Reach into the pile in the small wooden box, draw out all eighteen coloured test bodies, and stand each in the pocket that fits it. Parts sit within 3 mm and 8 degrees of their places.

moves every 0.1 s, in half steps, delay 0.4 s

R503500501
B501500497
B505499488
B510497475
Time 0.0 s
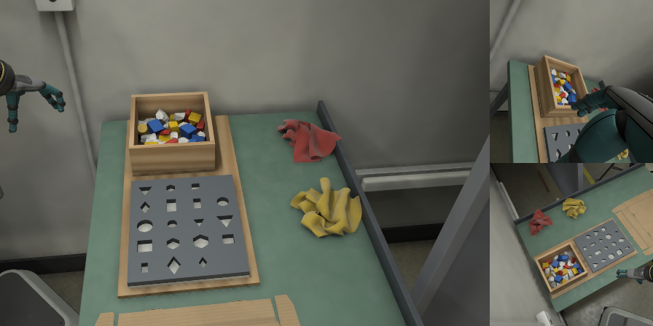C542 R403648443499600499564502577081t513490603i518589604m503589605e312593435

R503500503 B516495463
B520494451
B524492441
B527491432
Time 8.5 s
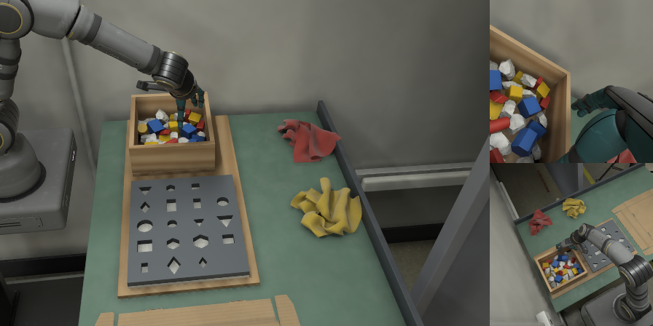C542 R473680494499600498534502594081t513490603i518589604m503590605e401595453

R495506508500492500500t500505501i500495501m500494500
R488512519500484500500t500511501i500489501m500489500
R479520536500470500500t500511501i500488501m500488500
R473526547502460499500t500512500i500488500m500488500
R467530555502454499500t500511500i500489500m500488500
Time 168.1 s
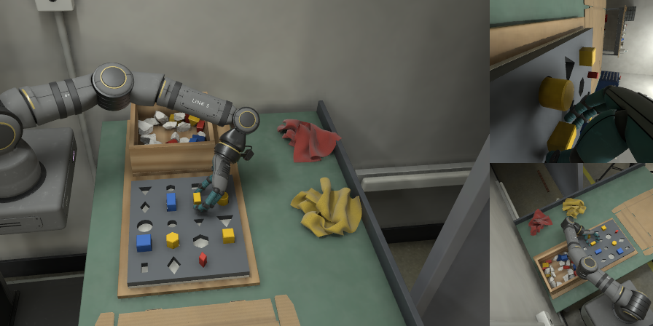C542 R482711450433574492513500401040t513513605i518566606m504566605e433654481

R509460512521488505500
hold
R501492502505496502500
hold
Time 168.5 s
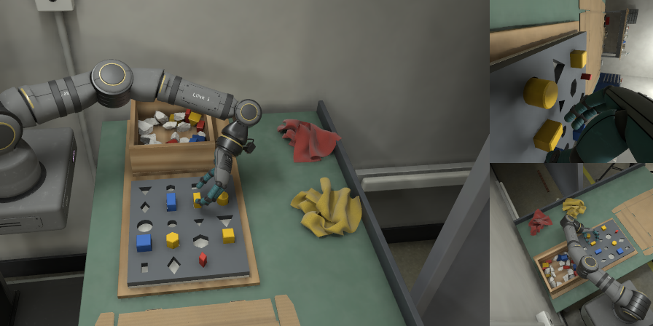C542 R484705451432573492515504401040t513513605i518566606m504566605e433651480

hold
hold
R500484506512492504500t499506500i500494500m500495500
R500472513524484508500
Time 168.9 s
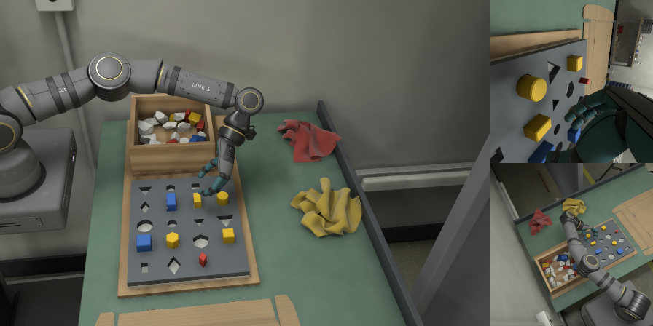C542 R485700452431572495520513403040t513513605i518566606m504566605e433647480

R501462521536478510500i500494500m500495500
R502462523538474511500i500498500m500499500
R500464523539472513500t501507499i500495499m500498499
R497466520537470514500t500501500i500499500m500498500
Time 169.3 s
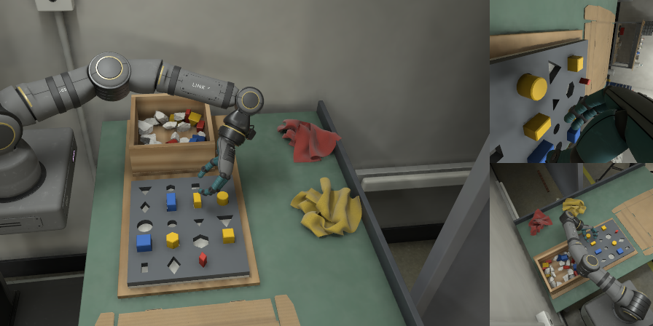C542 R485699453430571496522515404035t513516605i518563606m504564605e433647480

R494470519535468514500
R493474520535468514500i500502500
R491476521534466515500
R491476521533466513500t500499500
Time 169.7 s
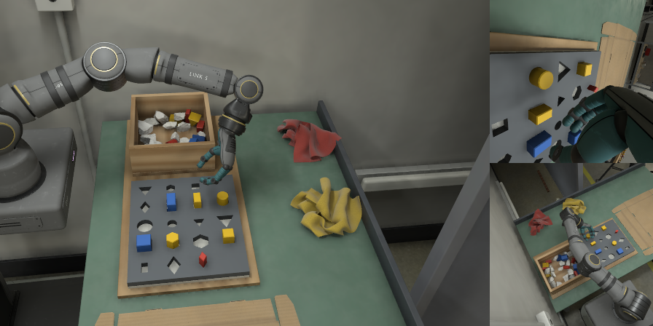C542 R485693457426567500533536412025t513521604i518558605m504560605e431640479

R492476518533466513500
R492480518532464511500e489476500
R492482518530464512500
R490482519530462512500
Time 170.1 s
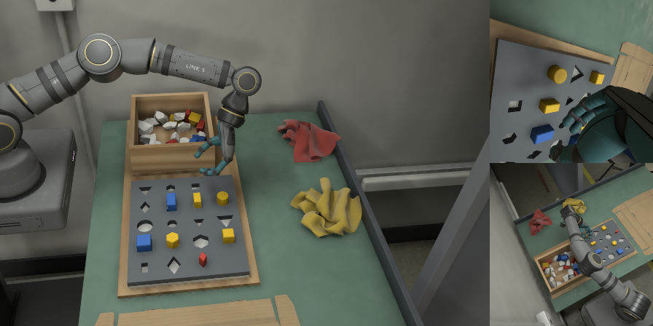C542 R483689460421561498543554427026t513520605i518559605m504559605e430635478

R490482519530462512500
R490484519530462512500
R489486517528462511500
R490488519528460511500
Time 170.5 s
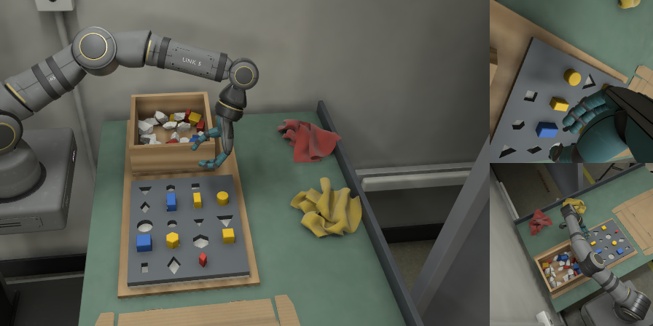C542 R482686462418557494551566444027t512520605i518559605m504559605e428630478

R487490518525460510500
R486492518526460512500
R486492518525460510500
R487492518527458509500
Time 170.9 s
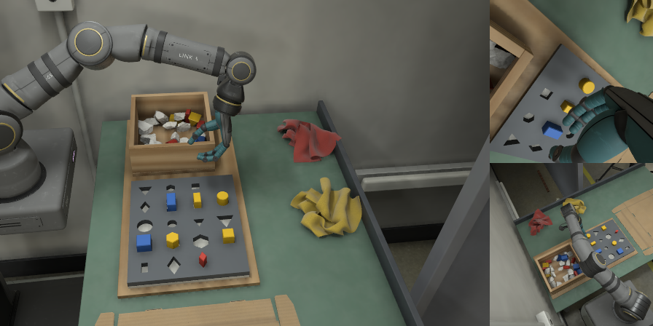C542 R480683465417554485555576466027t512519605i518559605m504559605e427627477

R487492518525458510500
R487494518525458510500
R485496516525458510500
R487498516524458508500
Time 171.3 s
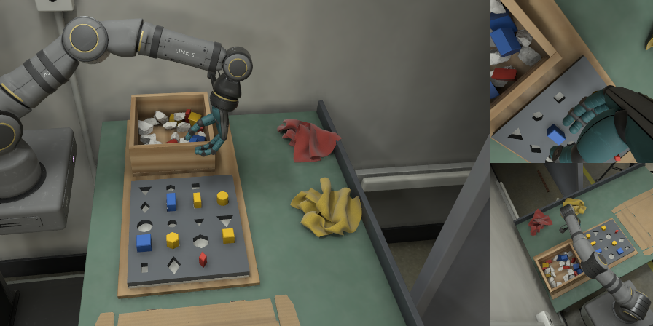C542 R478682468419552473555583492027t512519605i518559605m504559605e425623477

R487498516524458508500
R487500518522456507500
R486500520522456509500
R486502520522456507500
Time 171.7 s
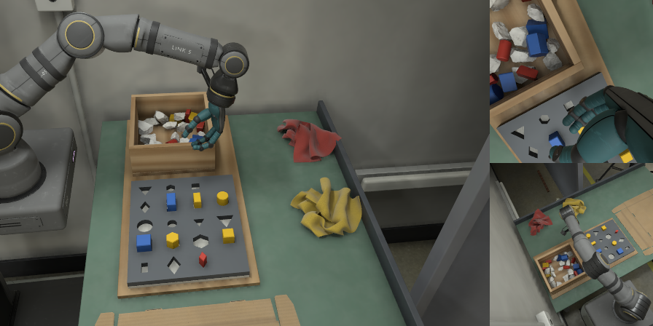C542 R476681470423552462550585516027t512519605i518559605m504559605e423620476

R487504522522456507500
R488504519521458505500e489490504
R490504514515470505500
R495502508
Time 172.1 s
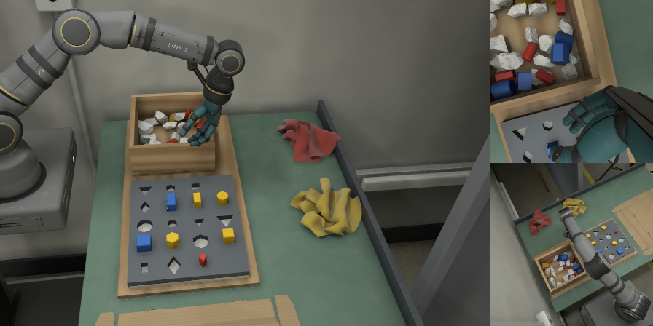C542 R475681472430554453542584534027t512519605i518559605m504559605e421618475

hold
hold
hold
R495500504507486502500
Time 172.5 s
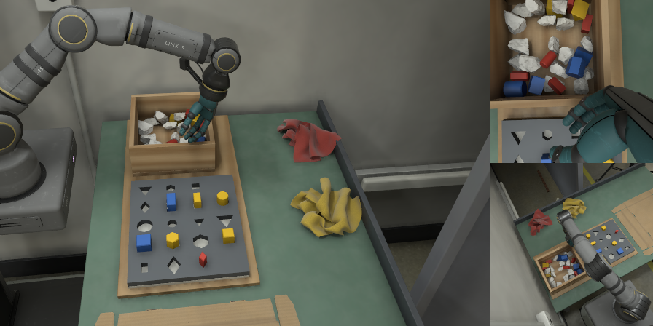C542 R473682476441558444529580552027t512519605i518559605m504559605e420616475

R491502510514472503500
R487502516519460506500
R486504520521456505500
R487504522521456505500
R489506521521456505500
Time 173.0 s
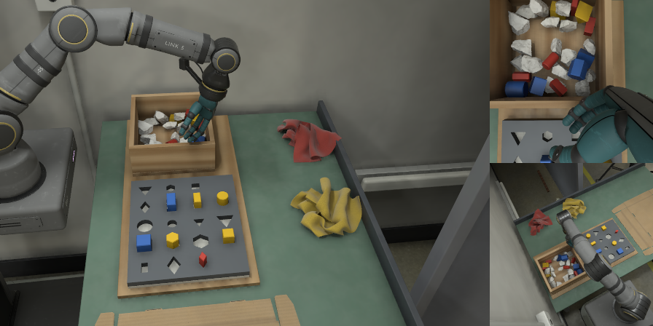C542 R473682476441558443527580554027t512519605i518559605m504559605e420616476

R489506521521456505500
R487506522519456506500
R485508523519456504500
R483508523519454504500
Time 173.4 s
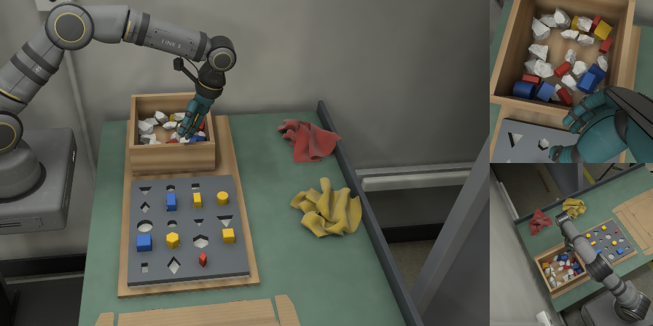C542 R471683479453563438512574566027t512519605i518559605m504559605e418614475

R483506523520454503500
R483504523520454503500
R484504525520454503500
R484506525520456503500
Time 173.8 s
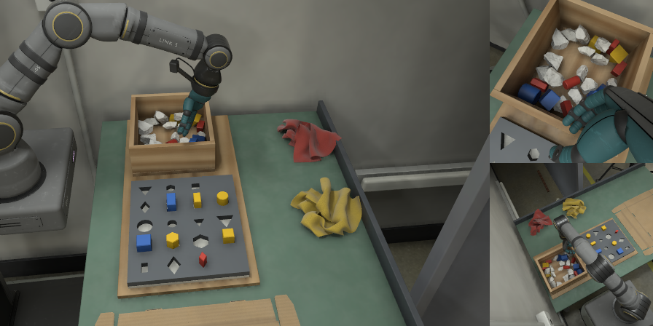C542 R470684482466568435493567574027t512519605i518559605m504559605e417613475

R485506527520454503500
R484506525519454504500
R484506525519454504500
R482506526520454503500
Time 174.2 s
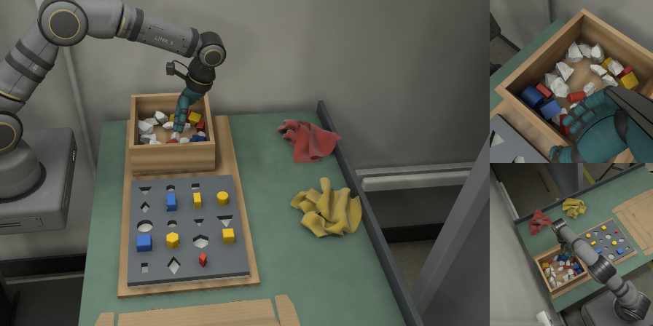C542 R467685486481575436474559576027t512519605i518559605m504559605e415611474

R482508526520456501500
R480508527520456501500e489490504
R481506529518456502500
R481504529518454502500
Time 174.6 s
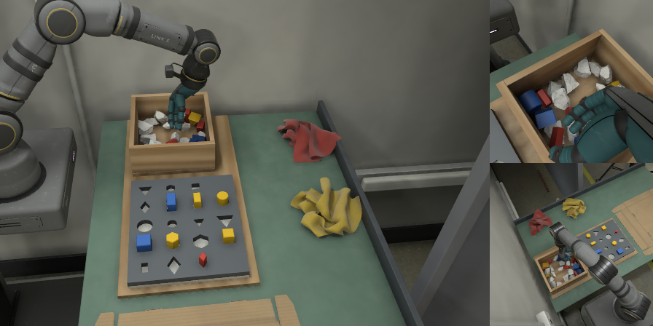C542 R465687490495581441454550573027t512519605i518559605m504559605e414610473

R479504529520454501500
R477502530520454501500
R475502531520454501500
R477504530520454501500
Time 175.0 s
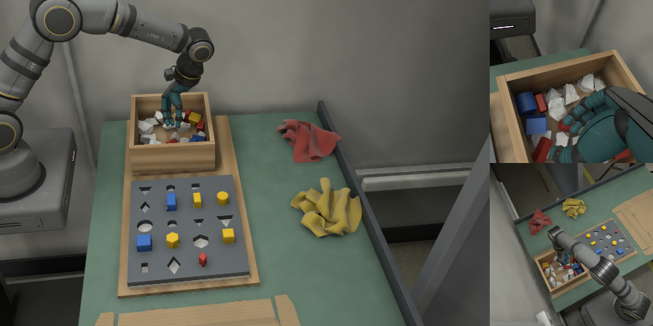C542 R463688495508586450437543565027t512519605i518559605m504559605e412608473

R477510530519454499500
R480522527517458500500
R484550521513468500500
R490576512
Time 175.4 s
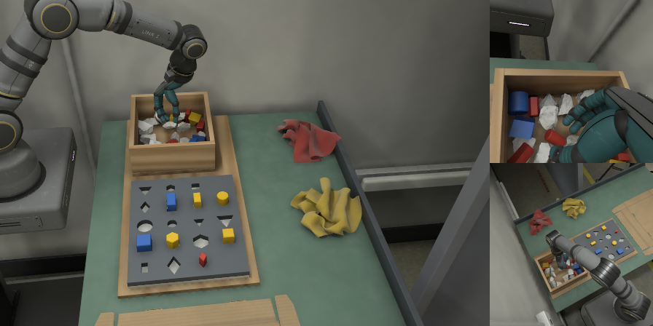C542 R460689499517590461424537553027t512519605i518559605m504559605e411607473

R495570504
R498544501
hold
hold
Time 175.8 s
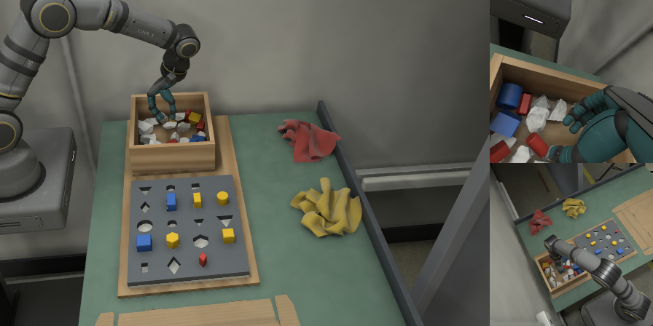C542 R457692505525594476412533535027t512519605i518559605m504559605e410606473

hold
hold
R505512496504500505500
R511524494505500509500
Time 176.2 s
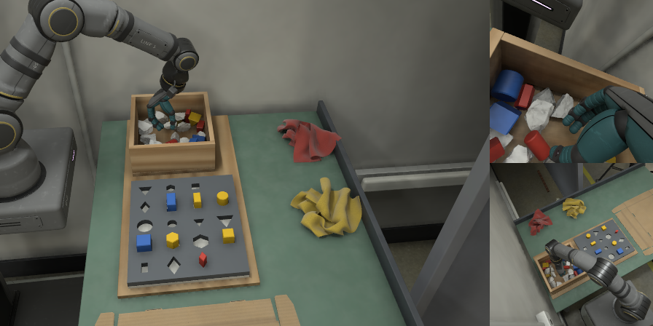C542 R457701506526594478411532533027t512519605i518559605m504559605e412609475

R517538489507500512500
R519544488508500514500
R517542489
R511538489
R507530491
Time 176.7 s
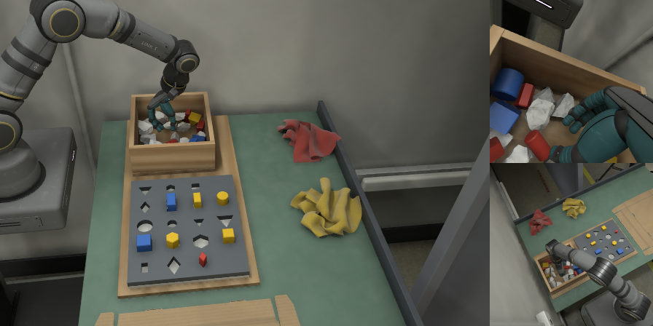C542 R457702506524595479411530533027t512519605i518559605m504559605e414610475

R505524492
R504516494e503510507
hold
hold
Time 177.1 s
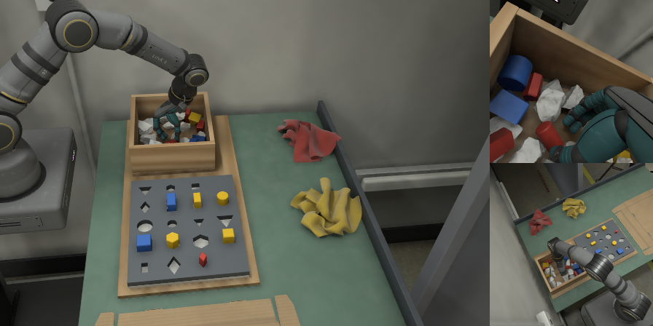C542 R459709504518597482409524534027t512519605i518559605m504559605e419615475

Rt500501500
hold
hold
Rt500505500i500496500m500495500
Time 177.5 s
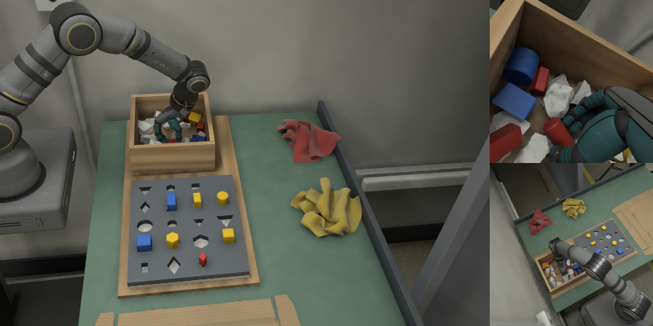C542 R460712504518597482409524534027t512520605i518559605m504559605e420617476

hold
Rt500505500i500496500m500495500
Rt500502500i500496500m500495500
Rt500499500i500495500m500499500
Rm500500499
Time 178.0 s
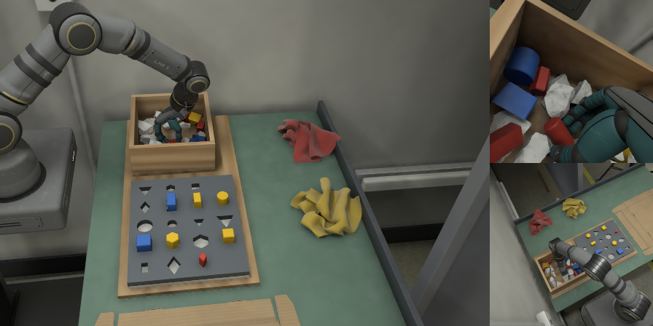C542 R460712503518597482409524534025t512521605i518558605m504558605e420617476

Rt501503499i500499500m500498499
Rt501509498i500498499m500496499
Rt501512497i500496498
Rm500496499
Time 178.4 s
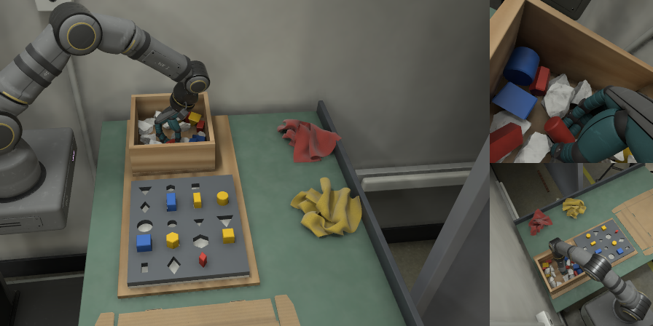C542 R460712504518597482409524534019t512522605i518554605m504554606e420617476

Rt501509498
hold
hold
R500492500
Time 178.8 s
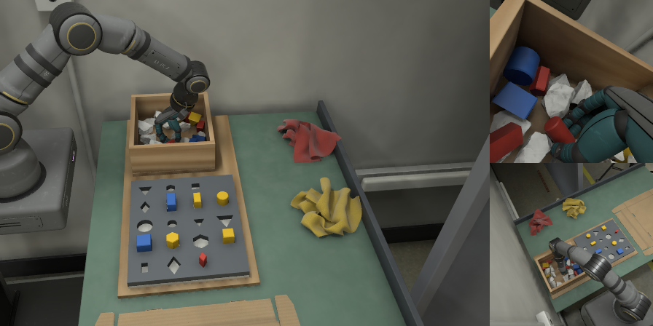C542 R460712504518597482409524534017t512524604i518553605m504553606e420617476

R500482500
R501462502
R501442502
R504422500502502499500
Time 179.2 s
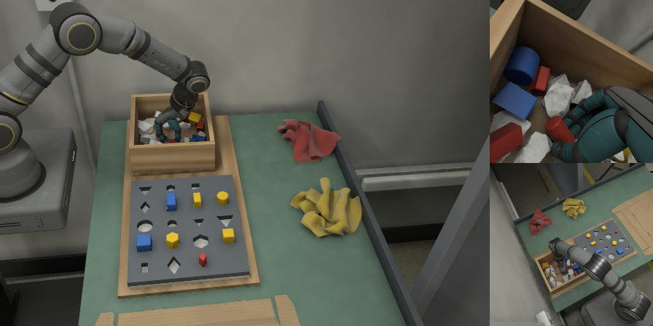C542 R460712504518597482409524534017t513524604i518553605m504553606e420617476

R509408495504506500500
R522414483512516498500
R535426474519524495500
R545434462526530490500
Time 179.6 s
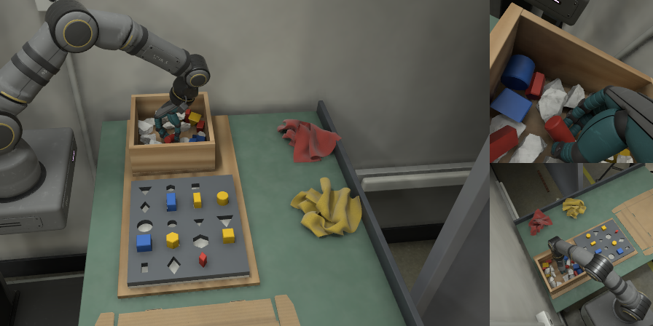C542 R460707504518597482409524534017t513524604i518553605m504553606e419615475

R551432453529532487500
R550428445530534482500
R548426439529534481500
R544434436527534481500
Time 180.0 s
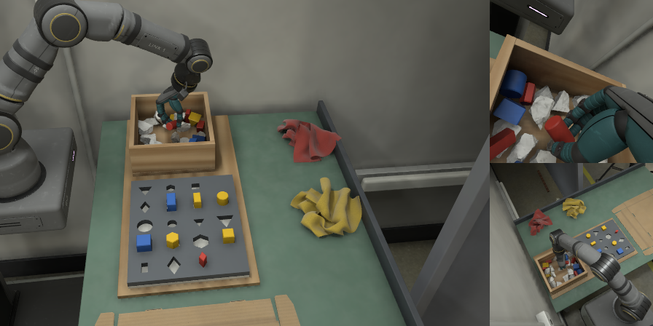C542 R463694502519597487413523543017t513524604i518553605m504553606e416609471

R546446434525536482500
R554466433522538485500
R561486430521540488500t499508498m500495498
R569516429521540494500
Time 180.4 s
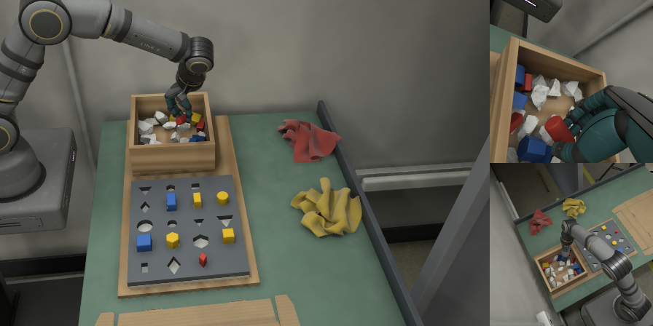C542 R471683494526596498424522561017t513524604i518553605m504553606e412603462

R572542430521538499500e547528482
R570568431521536505500
R564586431518534508500
R553600431519534510500
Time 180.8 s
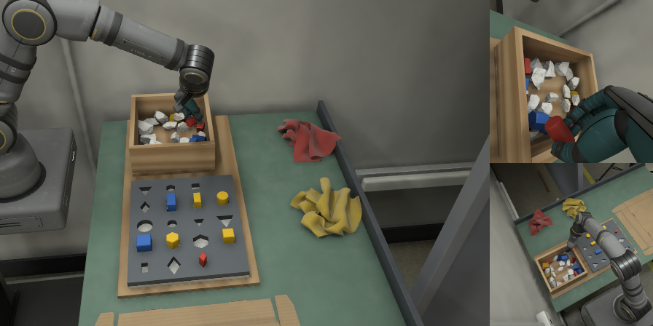C542 R478678486533594503437520575017t513524604i518553605m504553606e409600456

R542606435517530511500
R528602449514524510500
R519590465509516507500
R510572481506510504500
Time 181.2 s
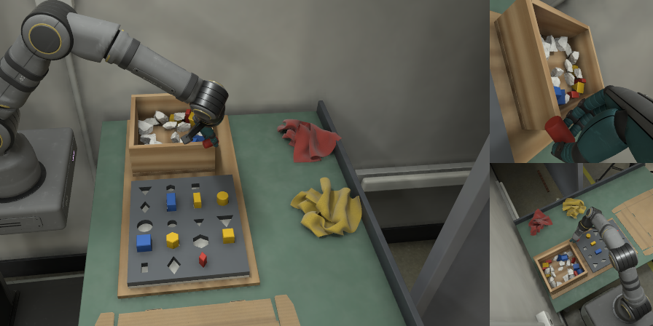C542 R490688474532594507455508589017t512524604i518553605m503553605e418605453

R505550492
R503530497
hold
hold
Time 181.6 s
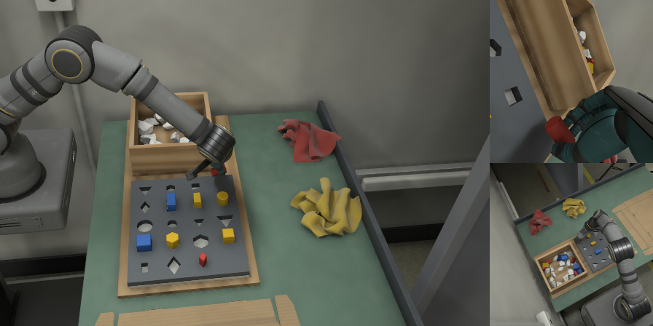C542 R494704467528595510467500594017t512524604i518553605m503553605e427615448

hold
hold
R500502500
R503506501498498501500
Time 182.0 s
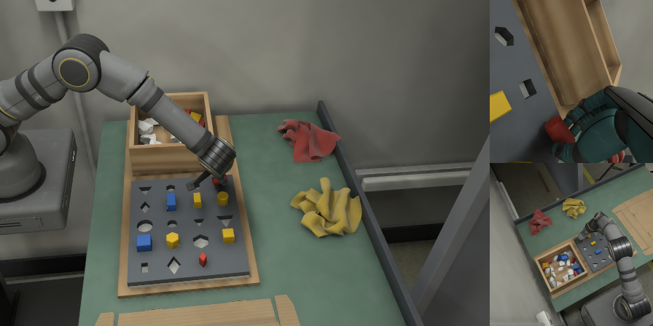C542 R495709466528595511468499595017t512524604i518553605m503553605e430618447

R503510503497496503500
R503510503497494503500
R505510502
R504508500499496503500
R502506499499496503500
hold
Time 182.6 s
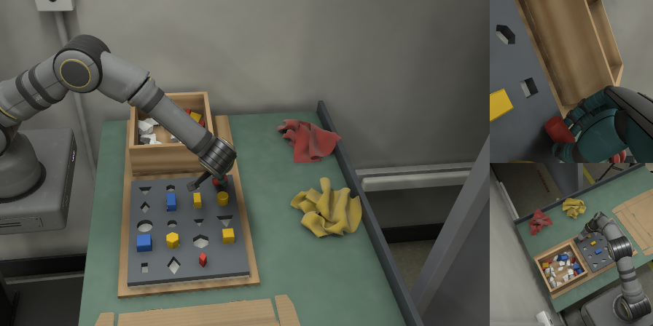C542 R495710466528595510467499594017t512524604i518553605m503553605e431619447

R500502500
hold
hold
Rt500504499i500498500m500497499
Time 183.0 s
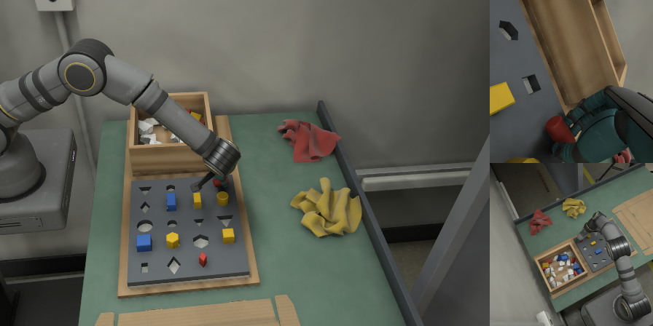C542 R496711467526596510465500594016t512524604i518553605m503553605e432621448

Rt500501500i500501500m500500501
Rt500499500m500501500
Rt500498500i500502500m500502500
Rt500498500i500502500m500502499
Rt500497500i500503500m500503500
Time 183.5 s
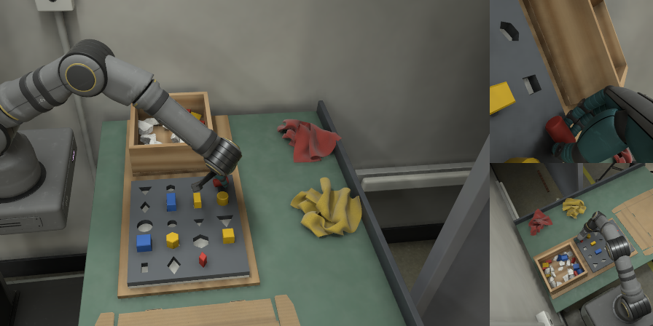C542 R496711467526596510464500593017t512524604i518553605m503553605e432621448

Rt500497500i500504500m500504500
Ri500504500m500503500
Ri500503500
Ri500501500
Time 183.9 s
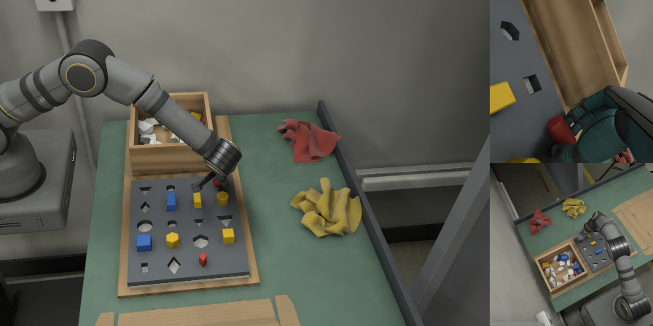C542 R496711467526596510464500593021t512522604i518555605m503555605e432622448

hold
hold
R494500496504500488500
R487500494508498476500
R481502490513498465500i500499500
